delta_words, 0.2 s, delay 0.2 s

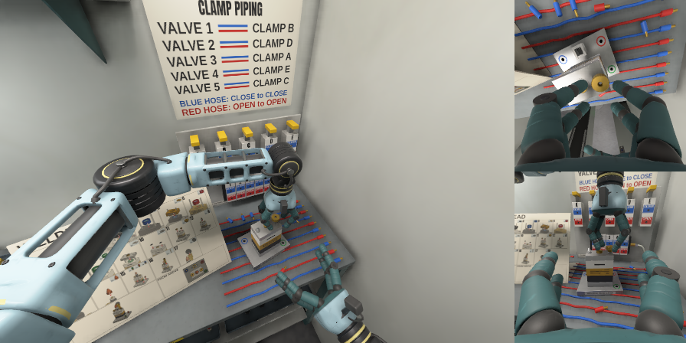R 112 460 204, -51 -7 86, 86 0 51, 112, tips 19 -66 131, 19 66 131, -19 66 131, -19 -66 131. L 60 457 337, 0 100 0, 99 0 14, 33, tips 18 24 131, 19 -25 131, -19 -24 131, -19 24 131. Base. Camera 1471, 0 62 78, 100 0 0

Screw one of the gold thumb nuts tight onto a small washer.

R right 0t500500500i500500500m500500500r500500500 L right 15 down 1 away 10 ccw 58i500500500m500500500r500500500 B500500500
